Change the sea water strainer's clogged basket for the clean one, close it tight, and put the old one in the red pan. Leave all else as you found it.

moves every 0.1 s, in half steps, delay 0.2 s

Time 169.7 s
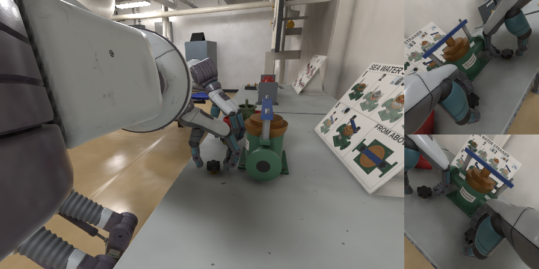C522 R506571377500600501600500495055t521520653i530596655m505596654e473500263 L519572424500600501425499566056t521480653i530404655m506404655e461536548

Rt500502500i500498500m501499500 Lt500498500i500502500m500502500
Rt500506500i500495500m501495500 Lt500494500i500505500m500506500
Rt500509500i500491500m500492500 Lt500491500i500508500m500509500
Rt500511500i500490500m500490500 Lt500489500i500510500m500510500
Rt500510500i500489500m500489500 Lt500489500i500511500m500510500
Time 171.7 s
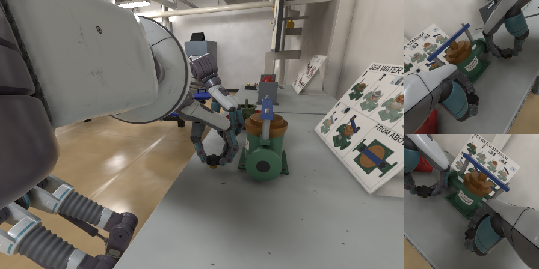C522 R506564377500600500600500498030t522533653i531583655m506583654e471495262 L520565424500600500423499564029t520467653i531417655m506418654e463534547

R535408495502466501500t502532489i499477492 L531408487500470500500t506462486e550460466
R541400494500464500500t503535487i499475491m500488495e458474472 L539400483501468498500e559450455
R541398494500462500500t503537486i499474491e463476478 L542396480501466498500e564446446
R542396492503462500500m501488496e469482481 L542396483500466500500e562442442
R543400491503462500500e480490487 L542402483502466501500e557440445
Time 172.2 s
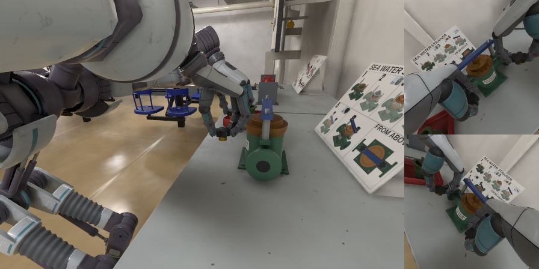C522 R515540376499600500596501528029t522533653i531583655m505583654e461489255 L528541420500600500409500542029t521467653i531417655m506418654e476523538

R547414489501462498500t502535487i498478492m502484495e491496495 L542414483503468500500
R552436490500462500500e501504498 L545432479501468498500
R562462490502462501500e512514504 L557458474501466498500
R569482491502462501500 L567482471501466498500
R564494490501462498500t503534487i498480493 L561496475501468498500
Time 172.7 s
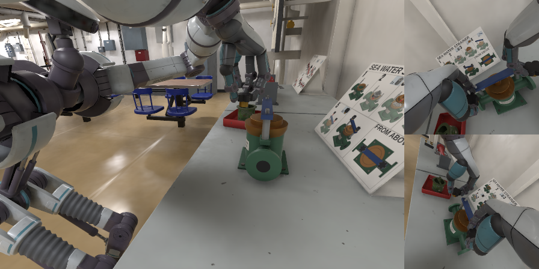C522 R527520373499600500581501559023t522536652i531577654m506583655e460489254 L539521415499600500401499513029t521467653i531417655m506419654e488510523

R550500492501466498500t503533488i498481493e513518503 L547500479501470498500t507462486m500513496e525472456
R532504495501476498500e515518507 L530504485501478498500e514466473
R520502498500488500500t503531489i498482494m500485495 L517506491e504472485
R508506499 L510508497501496498500
Rt502528491i499484495m501487495
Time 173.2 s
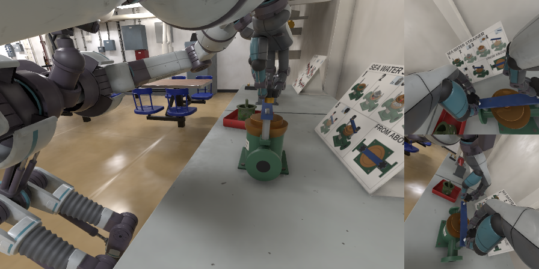C522 R539521371499600500563501577023t522536652i530577654m506583655e465494256 L550521410499600500400499491028t522467653i532417655m505420654e494504513

Rt501521494i500488496m501489496
Rt501519495i500490497m501490496
Rt501519495
Rt501519495i499491497
R496502502 L500502500
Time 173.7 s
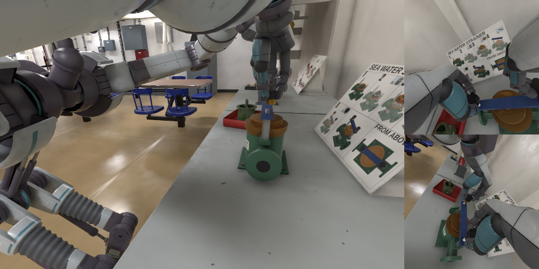C522 R539521371499600500563501577024t522535653i530577654m506583655e465494257 L551522410500600500400500490028t522467653i532417655m505420654e494504513

R491506505t501520494 L498506499
R488510506i499490497 L497512500
R493514502 L497518500
R499516502t502522493m501490496 L499520502
R502516501i499489496m501489496 L500518500
